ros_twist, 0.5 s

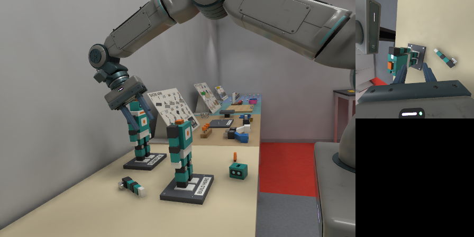R 595 20 212, -51 -1 -86, 80 36 -48, 42. Base. Camera 193 519 321, 49 -85 -17, -87 -48 -9

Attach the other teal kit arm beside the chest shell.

twist: {linear: {x: 0.085, y: -0.007, z: -0.070}, angular: {x: -0.64, y: -0.11, z: -1.39}}
gripper: {position: 0.042}
cmd_vel: {linear: {x: 0.000, y: 0.000}, angular: {z: 0.000}}
